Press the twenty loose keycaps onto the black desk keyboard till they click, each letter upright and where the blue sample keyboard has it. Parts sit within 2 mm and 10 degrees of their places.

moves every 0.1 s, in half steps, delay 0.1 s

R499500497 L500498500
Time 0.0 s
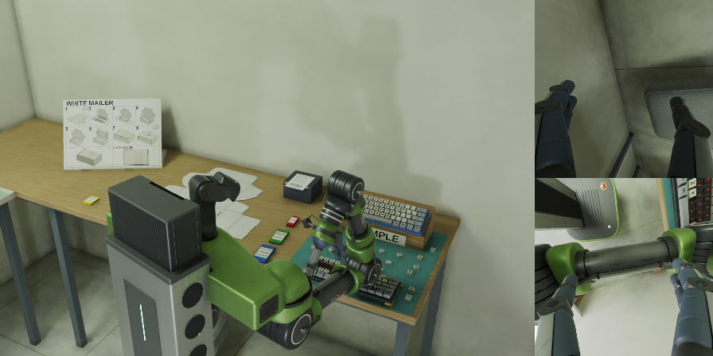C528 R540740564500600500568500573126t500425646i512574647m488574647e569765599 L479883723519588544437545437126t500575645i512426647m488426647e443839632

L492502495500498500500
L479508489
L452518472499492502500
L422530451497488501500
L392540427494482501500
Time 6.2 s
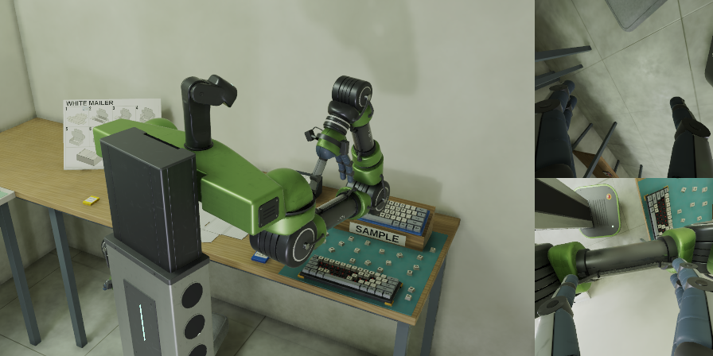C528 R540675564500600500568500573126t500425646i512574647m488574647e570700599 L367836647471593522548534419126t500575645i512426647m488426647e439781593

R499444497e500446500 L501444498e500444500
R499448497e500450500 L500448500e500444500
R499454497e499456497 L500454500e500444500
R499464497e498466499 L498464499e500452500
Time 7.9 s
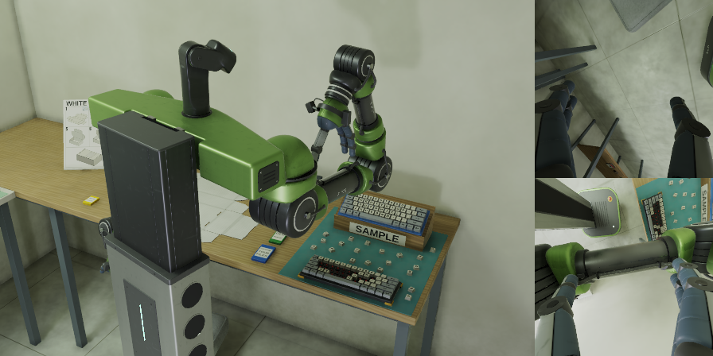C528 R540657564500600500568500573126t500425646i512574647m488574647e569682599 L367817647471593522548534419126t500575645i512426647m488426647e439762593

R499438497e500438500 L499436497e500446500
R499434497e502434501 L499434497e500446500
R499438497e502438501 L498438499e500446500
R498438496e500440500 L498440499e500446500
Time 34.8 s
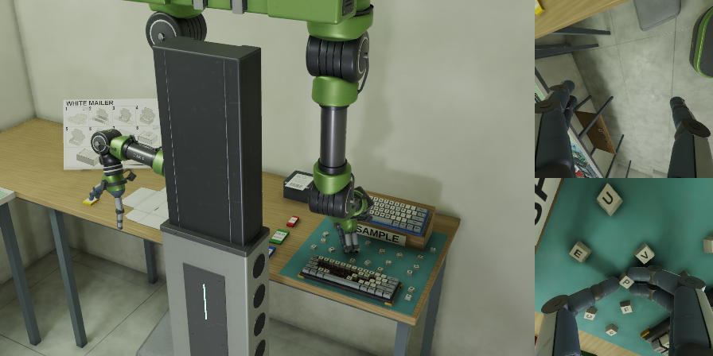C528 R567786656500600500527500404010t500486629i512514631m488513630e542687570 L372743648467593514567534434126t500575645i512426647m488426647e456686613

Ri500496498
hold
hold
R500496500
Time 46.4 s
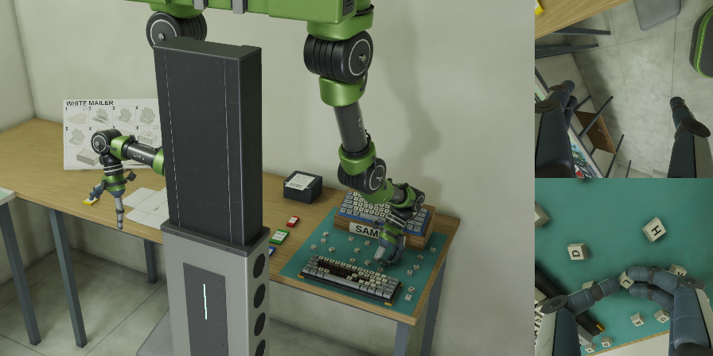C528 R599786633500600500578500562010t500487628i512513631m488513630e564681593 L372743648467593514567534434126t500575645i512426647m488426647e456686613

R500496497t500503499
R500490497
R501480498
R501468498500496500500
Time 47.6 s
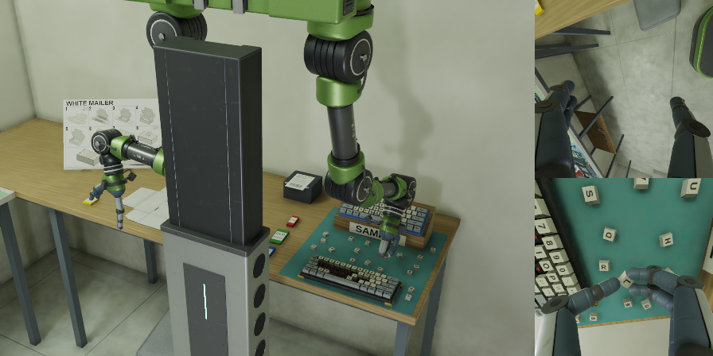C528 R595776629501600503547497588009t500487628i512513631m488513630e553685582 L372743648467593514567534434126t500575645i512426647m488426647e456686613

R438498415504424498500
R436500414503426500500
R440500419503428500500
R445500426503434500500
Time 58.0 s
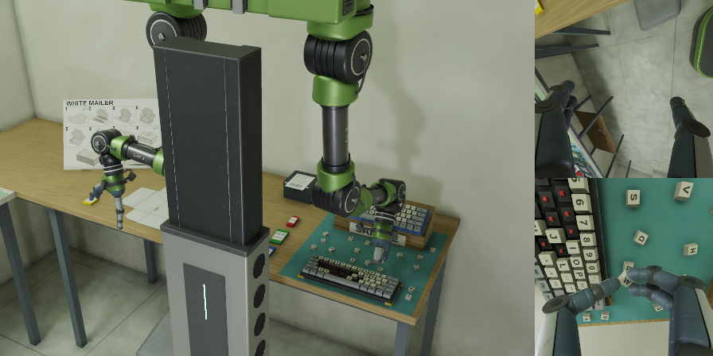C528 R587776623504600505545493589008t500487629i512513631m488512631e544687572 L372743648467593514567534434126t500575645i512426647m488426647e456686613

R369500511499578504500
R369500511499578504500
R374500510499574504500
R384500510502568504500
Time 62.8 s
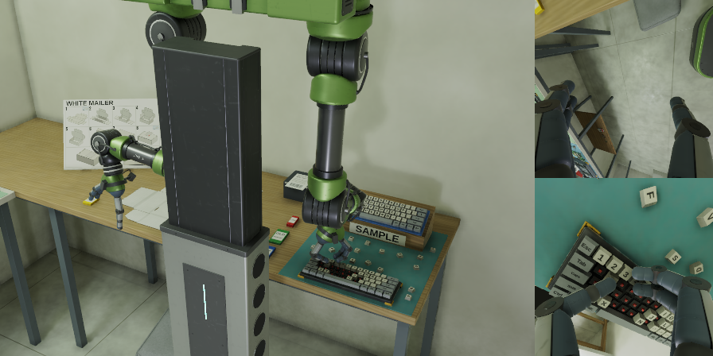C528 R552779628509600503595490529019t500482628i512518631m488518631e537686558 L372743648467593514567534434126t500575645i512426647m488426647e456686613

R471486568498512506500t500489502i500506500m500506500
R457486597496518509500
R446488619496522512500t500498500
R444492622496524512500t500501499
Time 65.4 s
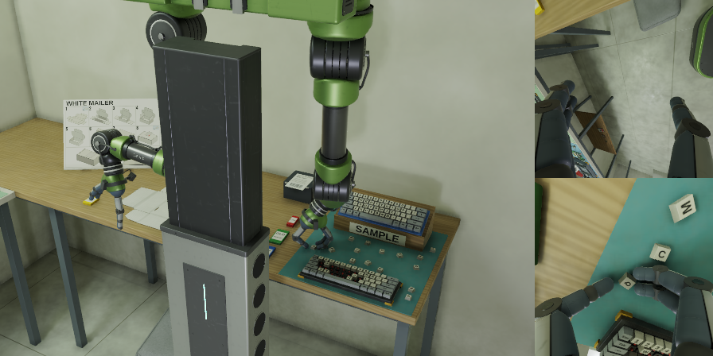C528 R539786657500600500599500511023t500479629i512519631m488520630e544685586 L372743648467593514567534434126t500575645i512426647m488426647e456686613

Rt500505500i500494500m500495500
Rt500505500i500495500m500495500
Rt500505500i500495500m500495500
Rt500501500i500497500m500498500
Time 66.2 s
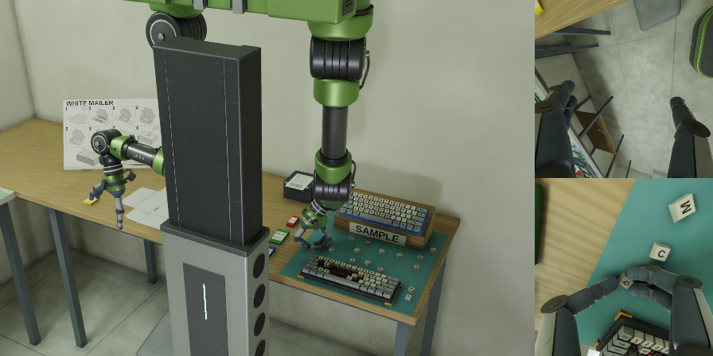C528 R539786657500600500599500511010t500486629i512512631m488514631e544685586 L372743648467593514567534434126t500575645i512426647m488426647e456686613

hold
hold
R501496498
R501490498
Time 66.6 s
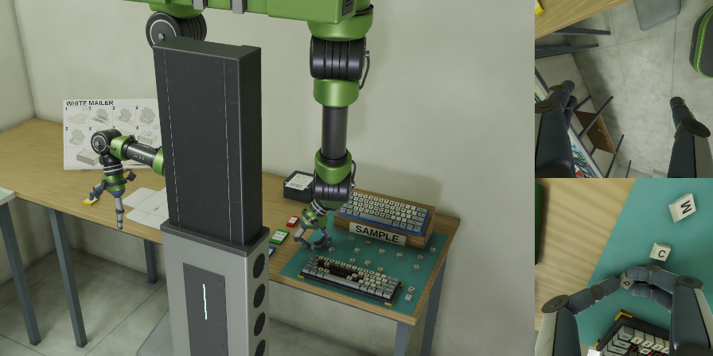C528 R539786657500600500599500511009t500487629i512512631m488514631e544685586 L372743648467593514567534434126t500575645i512426647m488426647e456686613

R501478498500498500500
R500466500500494500500
R500458497498482499500t500501499i500497498m500496498
R500454497500466497500
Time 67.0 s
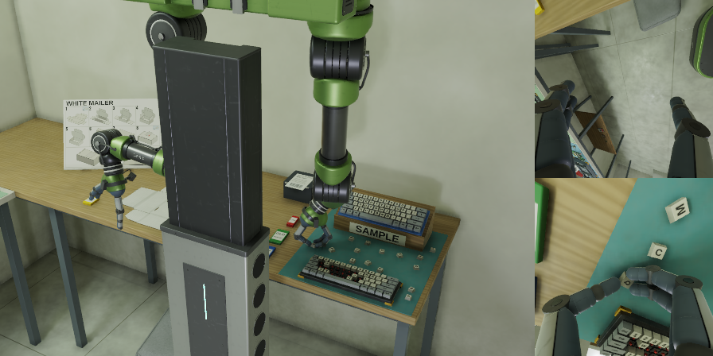C528 R539783657500600500599500512008t500487629i512512631m488514631e544686585 L372743648467593514567534434126t500575645i512426647m488426647e456686613

R498460499501448498500
R500470500501434498500
R500482497501426498500
R501490491501422498500t500502500
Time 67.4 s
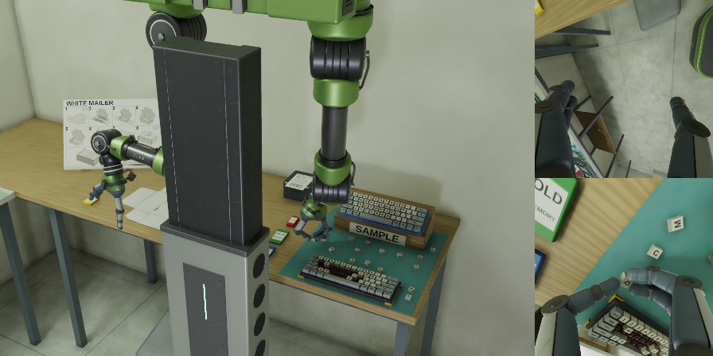C528 R539777657501600501593499536009t500487629i512512631m488513631e543685585 L372743648467593514567534434126t500575645i512426647m488426647e456686613

R504496478501422498500
R507498463502420497500
R509498447502420497500
R510498435502420497500
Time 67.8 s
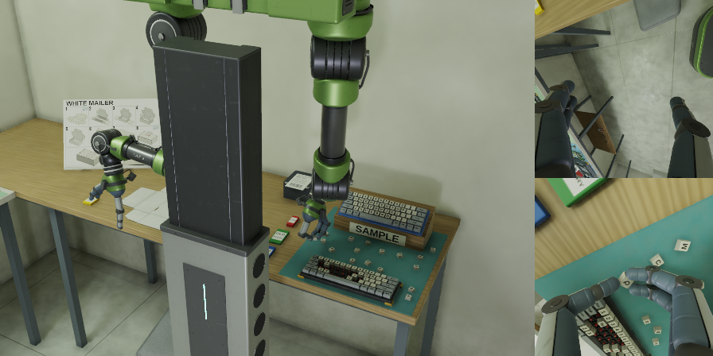C528 R540776655502600503569497572009t500486629i512512631m488513631e543685587 L372743648467593514567534434126t500575645i512426647m488426647e456686613

R513498428501422498500
R514500426501420498500
R514500426501420498500
R514500426503422500500
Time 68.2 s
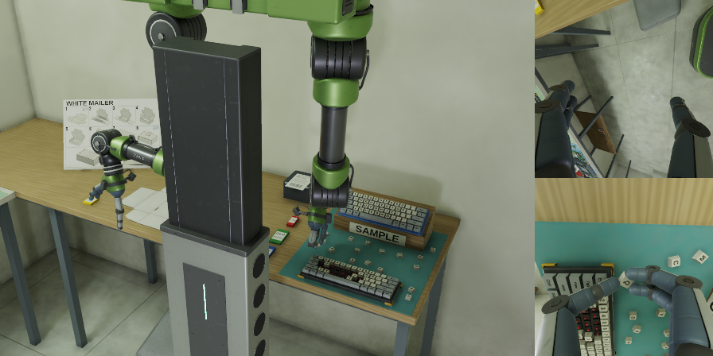C528 R542776644501600505531495595009t500486629i512512631m488513631e541686579 L372743648467593514567534434126t500575645i512426647m488426647e456686613

R512500429503424500500
R511500434503430500500
R509500447501444498500
R508498461501460498500
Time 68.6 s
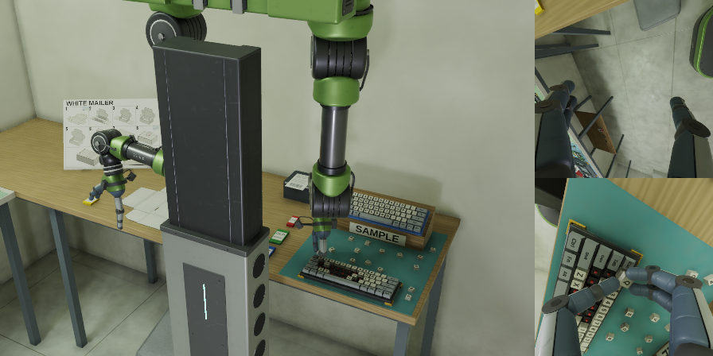C528 R544776633499600507489493599009t500486629i512511631m488513631e541687567 L372743648467593514567534434126t500575645i512426647m488426647e456686613

hold
R503500490500490500500
hold
R500500497
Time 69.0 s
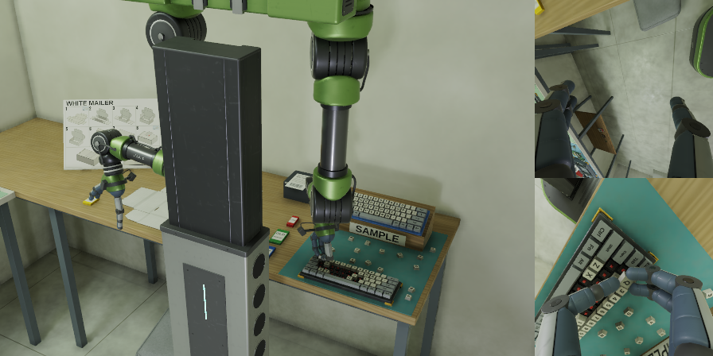C528 R544776628498600507471493596009t500486629i512511631m488513631e541687562 L372743648467593514567534434126t500575645i512426647m488426647e456686613

hold
hold
R501504498
R500510500
R500514500501498498500
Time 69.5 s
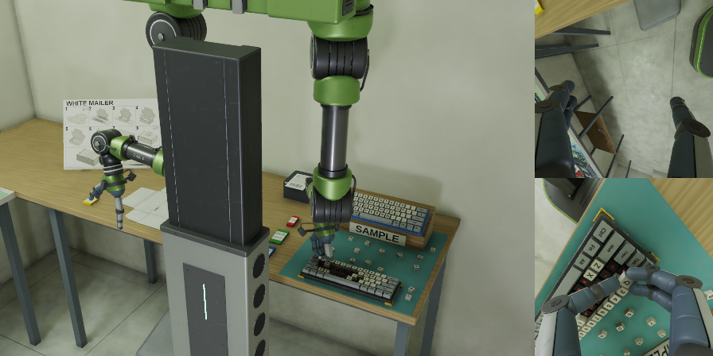C528 R544776628498600506471493595009t500486629i512511631m488513631e541687562 L372743648467593514567534434126t500575645i512426647m488426647e456686613

R500516500
R498514499
R500512497i500499499m500497498
Rt500501500i500499500m500499500
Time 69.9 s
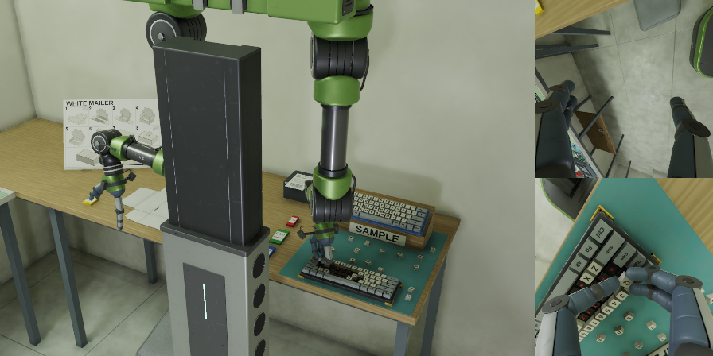C528 R544779628499600507470493595009t500486629i512511631m488513631e541687563 L372743648467593514567534434126t500575645i512426647m488426647e456686613

Rt500499500i500501500m500501500
Rt500498500i500502500m500502500
R500500500t500496500i500504500m500504500
Rt500495500i500505500m500505500
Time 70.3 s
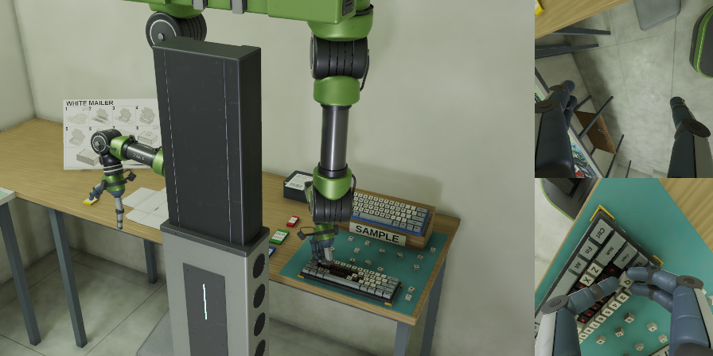C528 R544779628499600507470493595011t500485629i512513631m488515631e541687563 L372743648467593514567534434126t500575645i512426647m488426647e456686613

Ri500505500m500503500
Rt500498500
hold
R501494498
R501488498
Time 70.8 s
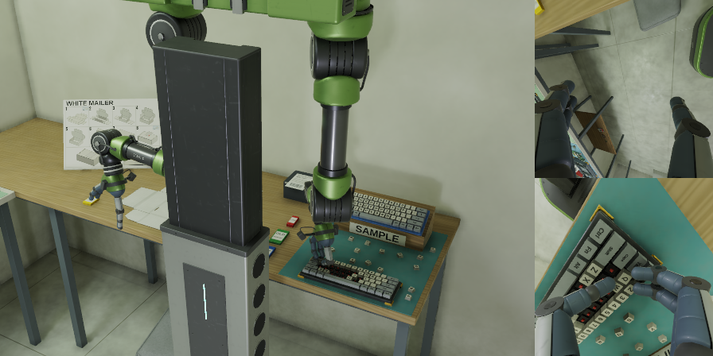C528 R544779628499600507470493595020t500481630i512518631m488518631e541687563 L372743648467593514567534434126t500575645i512426647m488426647e456686613

hold
hold
R500498497
hold
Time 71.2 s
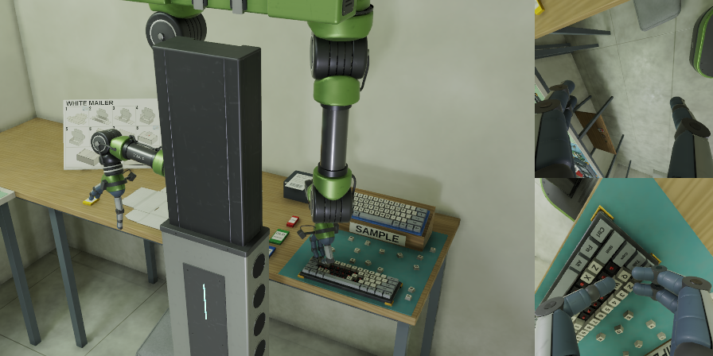C528 R544778628499600507470493595020t500481630i512518631m488518631e541687562 L372743648467593514567534434126t500575645i512426647m488426647e456686613

hold
R497498508502500501500
R494498515503500502500
R491500523505500504500
R492502524505500504500
R494506518
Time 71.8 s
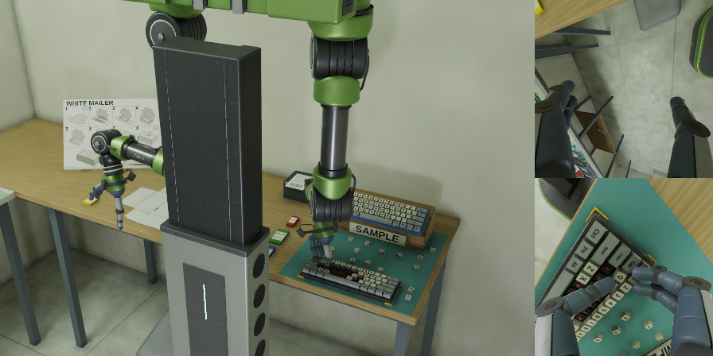C528 R544778630498600508470492595020t500481630i512518631m488518631e541687563 L372743648467593514567534434126t500575645i512426647m488426647e456686613

R497510510
R499512502
hold
R500506497
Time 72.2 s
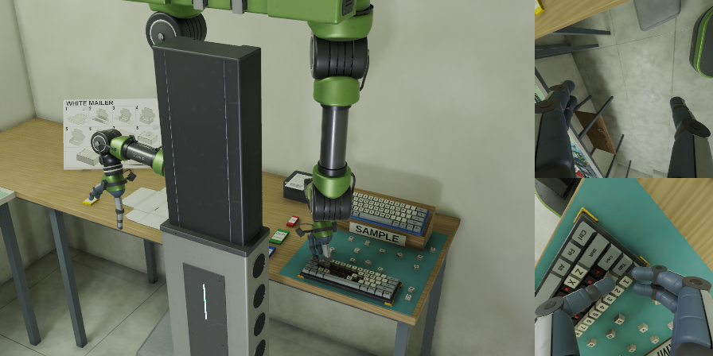C528 R543779633497600509470490595020t500481629i512518631m488518631e541687566 L372743648467593514567534434126t500575645i512426647m488426647e456686613

hold
hold
hold
R503496517500496500500t500493502i500504500m500504500
R507490537498492499500
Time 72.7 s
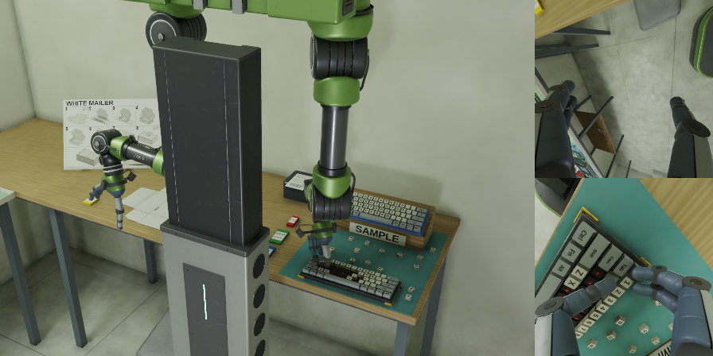C528 R543779633497600509470490595019t500482628i512518631m488518631e541687566 L372743648467593514567534434126t500575645i512426647m488426647e456686613

R517486579494484498500t500489502i500506500m500506500
R524486614491476496500
R528488639489470495500t500498499m500503499
R529492644489470495500
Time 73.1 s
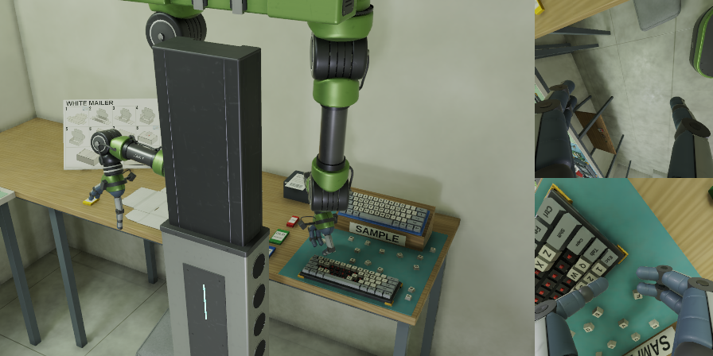C528 R545778645497600506461494592035t500471630i512524631m488524631e541687576 L372743648467593514567534434126t500575645i512426647m488426647e456686613

R525494619492474494500t500503499
R518494584494482495500
R509496546t500501500
R503496520498494499500
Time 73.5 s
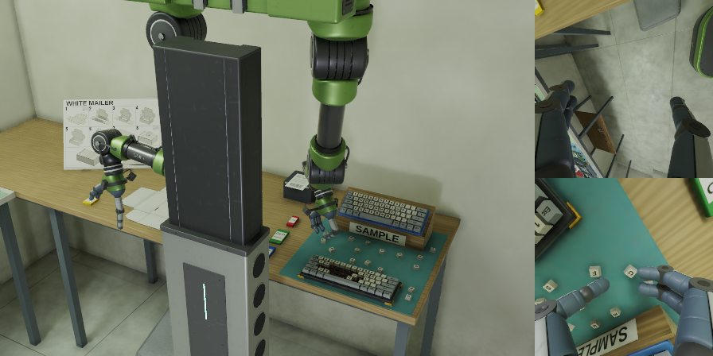C528 R549777664499600500449500586034t500474629i512525631m488525630e541681602 L372743648467593514567533433126t500575645i512426647m488426647e456686613

R502498504
hold
hold
hold
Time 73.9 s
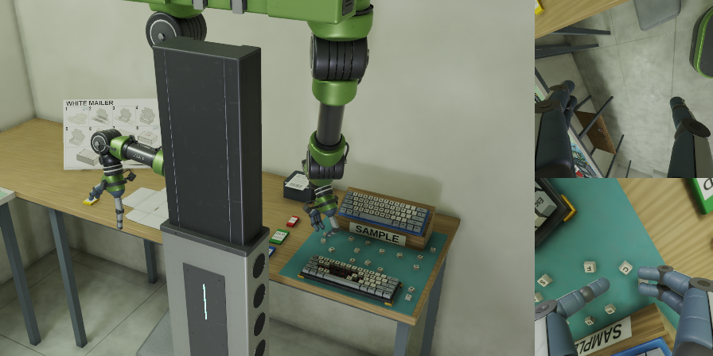C528 R550777666500600500447500585034t500474629i512525631m488525630e541679606 L372743648467593514567534434126t500575645i512426647m488426647e456686613

hold
R500512497t500501500i500499499m500499500
R500526497t500503499i500497499m500498500
R501538496503500500500t500505500i500495500m500495500
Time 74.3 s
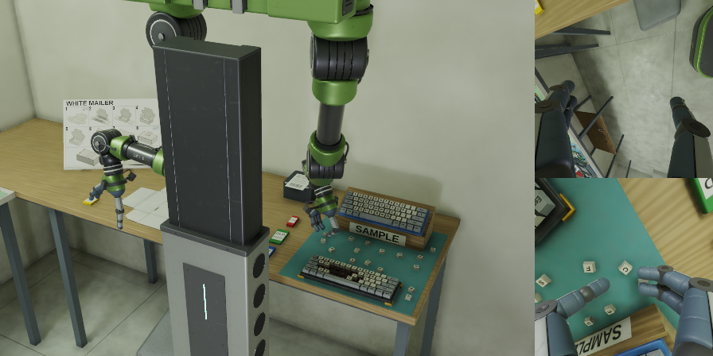C528 R550778666500600500447500585033t500474629i512524631m488525630e541679606 L372743648467593514567534434126t500575645i512426647m488426647e456686613

R501540498t500505500i500495500
R500536497t500501500i500499500m500499500
R501528498t500503499i500498499m500498499
R500518497t500501500i500499500m500499500
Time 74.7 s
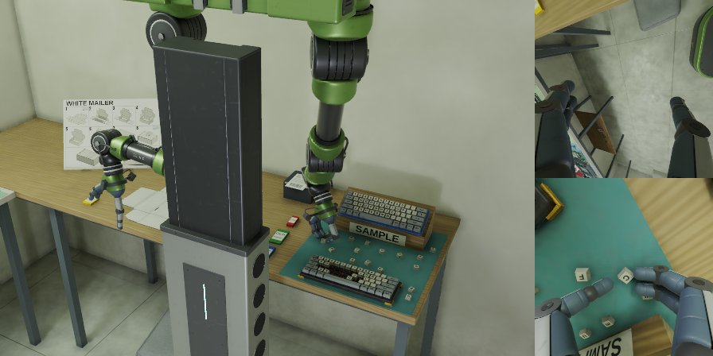C528 R550784666500600501447499585025t500478629i512520631m488521630e541677611 L372743648467593514567534434126t500575645i512426647m488426647e456686613

Rt500503499i500497499m500498499
Rt500503498i500497499m500497499
Rt500500501i500499500m500500501
Rt500502500i500499500m500499500
Rt500503502i500496501m500496501
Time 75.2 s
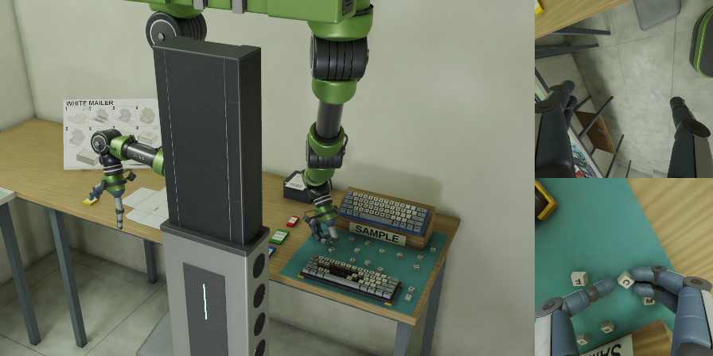C528 R550786666500600501447499585020t500481628i512518630m488519630e540675614 L372743648467593514567534434126t500575645i512426647m488426647e456686613

R501498498t500504501
Rt500504501i500496501m500496501
Rt500505500i500495500m500495500
Rt500505500i500495500m500495500
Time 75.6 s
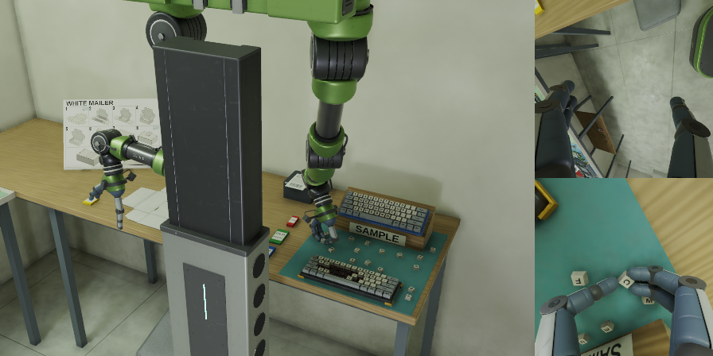C528 R550786666500600501447499585012t500485630i512514631m488515631e540675614 L372743648467593514567534434126t500575645i512426647m488426647e456686613

Rt500499500i500500499m500495500
Rt500502499i500498499m500499499
Rt500504497i500497498m500498498
Rt500506497
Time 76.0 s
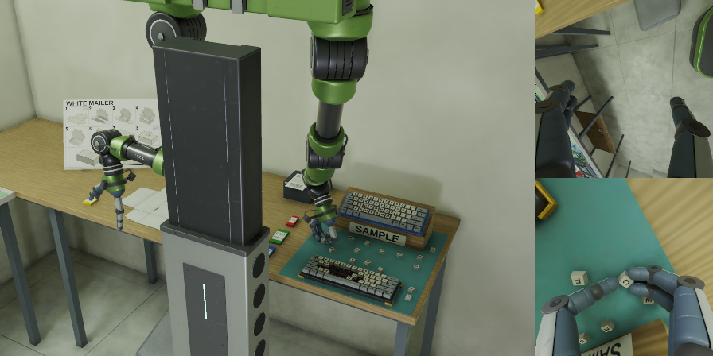C528 R550786666500600501447499585010t500486630i512513631m488513631e540675614 L372743648467593514567534434126t500575645i512426647m488426647e456686613

Rt500503498
hold
Rt500503498m500497498
hold
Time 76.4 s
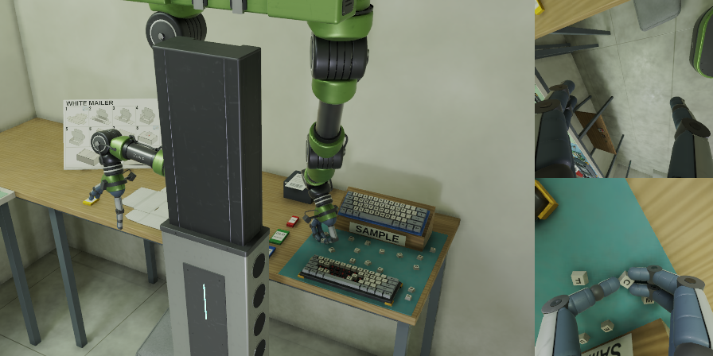C528 R550786666500600501447499585010t500487629i512513631m488514631e540675614 L372743648467593514567534434126t500575645i512426647m488426647e456686613

Ri500496498
hold
R501498496
R501494496498500499500
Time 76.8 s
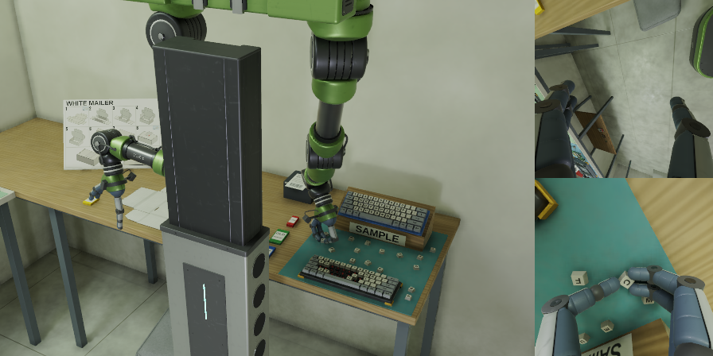C528 R550786666500600501447499585009t500487629i512513631m488514631e541675614 L372743648467593514567534434126t500575645i512426647m488426647e456686613

R500486493
R501474491
R502464474500502500500
R503456448502506501500
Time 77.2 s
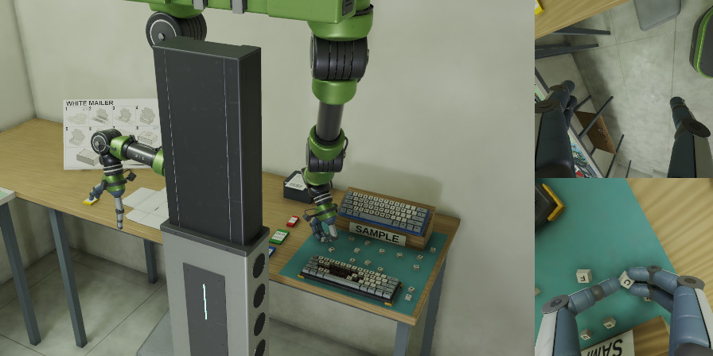C528 R550784665500600500447500585009t500487628i512513631m488514631e540677611 L372743648467593514567534434126t500575645i512426647m488426647e456686613

R504456409503512502500
R505462373505518504500
R506472344505522504500
R507484330505524504500
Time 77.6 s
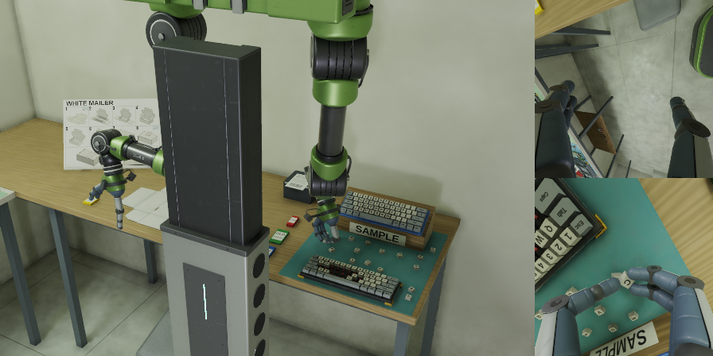C528 R550777651499600502453498588009t500487628i512513631m488514631e541684591 L372743648467593514567533434126t500575645i512426647m488426647e456686613

R507492330505524504500
R506496339506524502500
R505498363504520501500
R503500396504514501500
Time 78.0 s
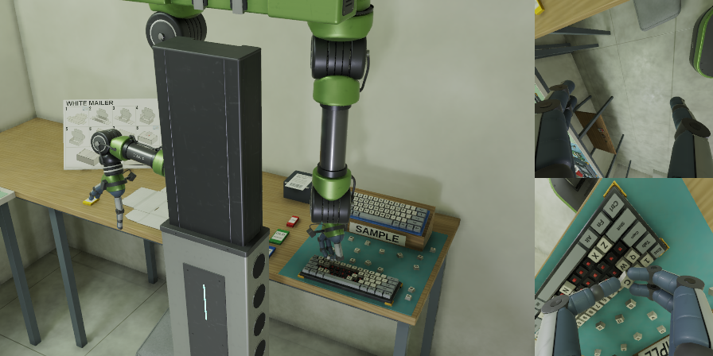C528 R551776624498600505466494594009t500487628i512513631m488514631e540687562 L372743648467593514567534434126t500575645i512426647m488426647e456686613

R501500434502508501500t500502500m500496498
R500500466
hold
hold
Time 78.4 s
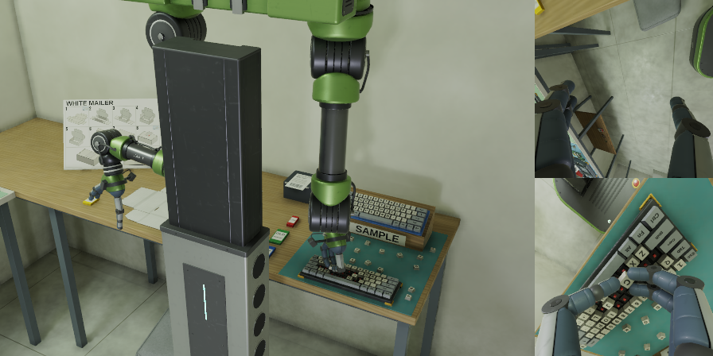C528 R551776614498600507470493595009t500487629i512513631m488513630e539685548 L372743647467593514567534434126t500575645i512426647m488426647e456686613

hold
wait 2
R501504498
R501510498500502500500
R500514500
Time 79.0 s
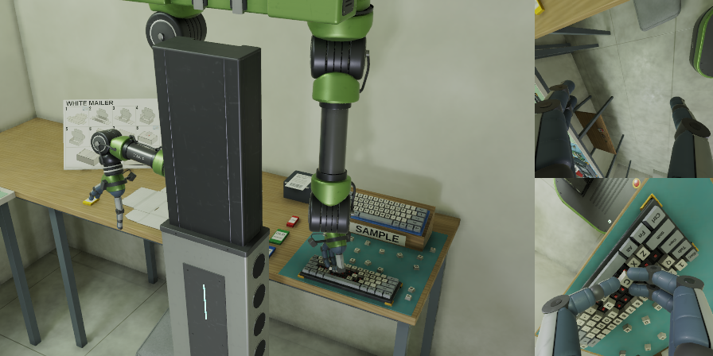C528 R552776613498600506470493595009t500487629i512512631m488513630e539685548 L372743648467593514567534434126t500575645i512426647m488426647e456686613

R500516500
R500514500
R501512498m500497498
Rt500501500i500499500m500499500
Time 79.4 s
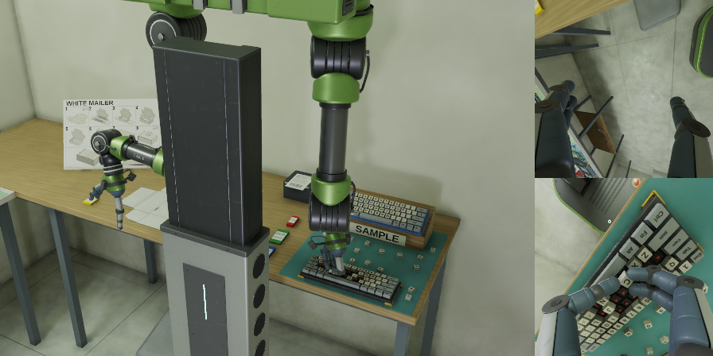C528 R552778613498600506471494596009t500487629i512512631m488513630e539685549 L372743648467593514567534434126t500575645i512426647m488426647e456686613

Rt500499500i500501500m500501500
Rt500498500i500502500m500502500
R498500499t500496500i500504500m500504500
Rt500496500i500504500m500504500
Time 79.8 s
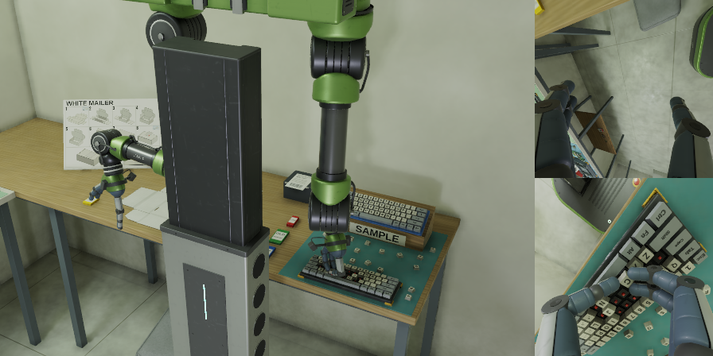C528 R552779613498600506471493596011t500486629i512513631m488514631e539685550 L372743648467593514567534434126t500575645i512426647m488426647e456686613

Rt500496500i500504500
hold
hold
R501494498
R501488498
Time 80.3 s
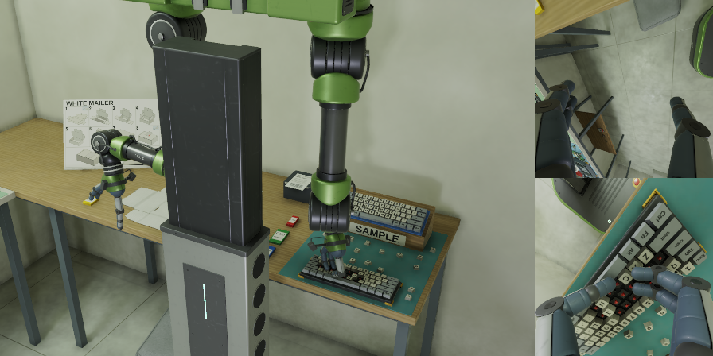C528 R551779613498600506471493596020t500481629i512518631m488518631e539685550 L372743648467593514567534434126t500575645i512426647m488426647e456686613

hold
hold
hold
hold
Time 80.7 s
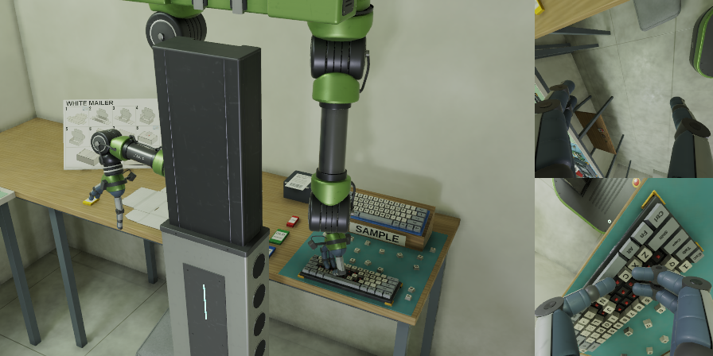C528 R552778613498600506471493595020t500481629i512518631m488518631e539685549 L372743648467593514567534434126t500575645i512426647m488426647e456686613

R496498509503500500500
R493498520504500501500
R490500527506500502500
R493502527506500502500
R494508518
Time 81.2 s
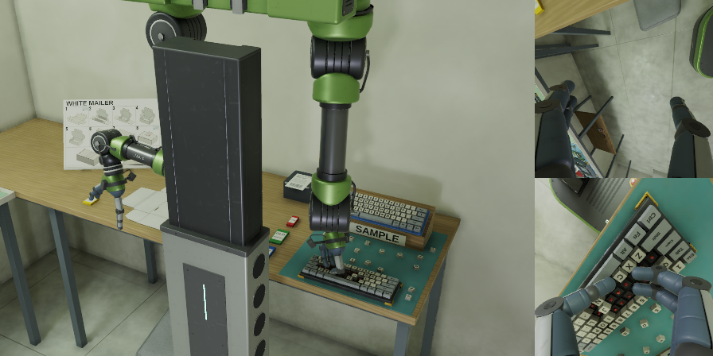C528 R551778616498600508471492595020t500481629i512518631m488518631e539685550 L372743648467593514567534434126t500575645i512426647m488426647e456686613

R497512510
R498512503
R500508500
hold
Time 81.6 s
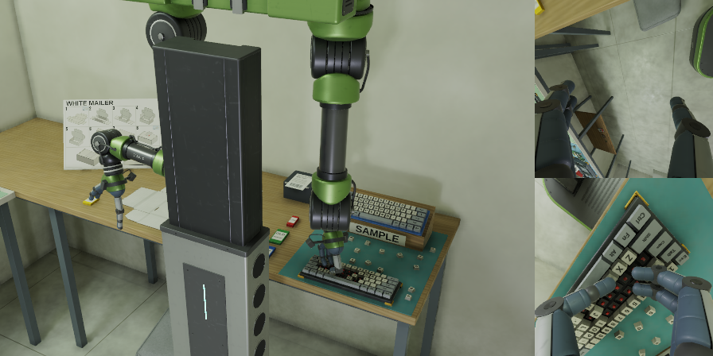C528 R550779618497599510471490595020t500481629i512518631m488518631e539686552 L372743648467593514567534434126t500575645i512426647m488426647e456686613

R500504500t500499501
hold
Rt500499502
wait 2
R501496516500492500500t500493502i500504500m500504500
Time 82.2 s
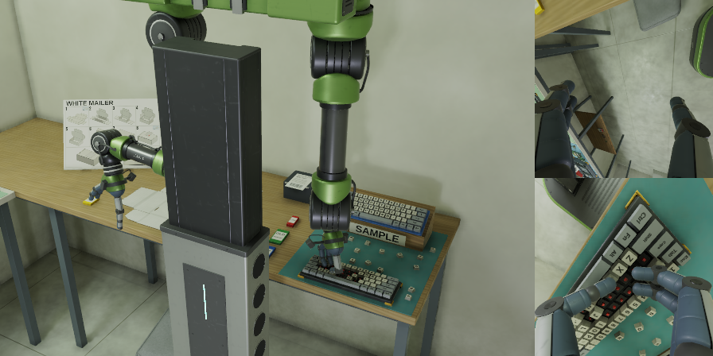C528 R550779618497600510471490595019t500482629i512518631m488518631e539686552 L372743648467593514567534434126t500575645i512426647m488426647e456686613

R501490536500482500500
R505486575498464499500t500489502i500506500m500507500
R507486606496446499500
R508490639494430498500t500498500
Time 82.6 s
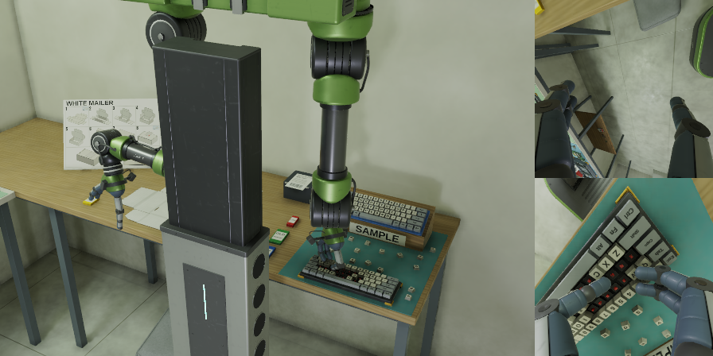C528 R550778625496600509460491591032t500473631i512523631m488523631e540686556 L372743647467593514567534434126t500575645i512426647m488426647e456686613

R508494656494422495500t500502499
R508496666495416494500
R510496667495416494500
R508496659495418494500
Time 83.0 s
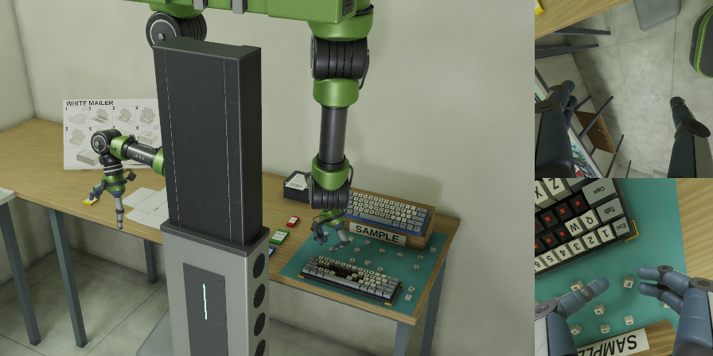C528 R552778650496600503425495566034t500473630i512525631m488525631e541687578 L372743648467593514567534434126t500575645i512426647m488426647e456686613

R508496646497424493500
R506496615499440494500
R504496580501458496500
R504496542502476497500
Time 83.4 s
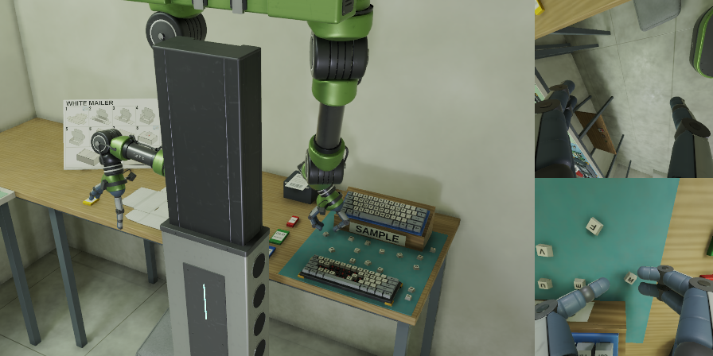C528 R553777673498600499405499531034t500474630i512525631m488525631e540681601 L372743648467593514567534433126t500575645i512426647m488426647e456686613

R502498518
hold
hold
R501498498500500500500
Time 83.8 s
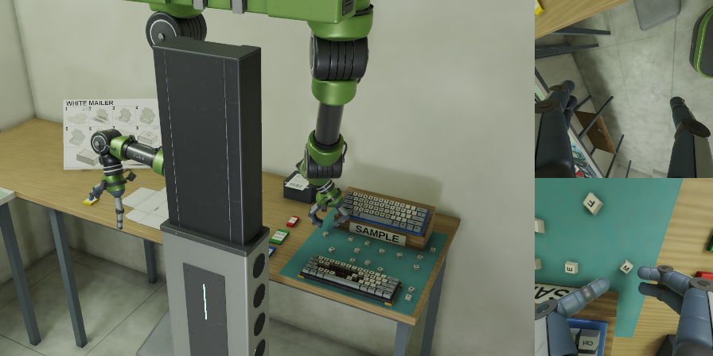C528 R553777677500600500403500524034t500474630i512525631m488525631e539679606 L372743648467593514567534434126t500575645i512426647m488426647e456686613

hold
hold
R500500497
hold
hold
